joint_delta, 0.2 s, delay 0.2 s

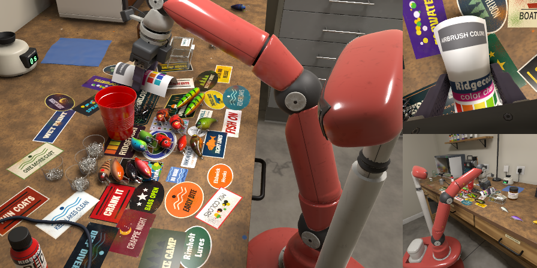R joints -12 15 25 55 -7 94 1, 500 246 914, 24 15 -96, 54 -84 0, 60. Torso joints 178. Camera -251 627 1401, 63 -47 -62, -59 -81 3

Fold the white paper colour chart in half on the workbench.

R501500500505501496499481
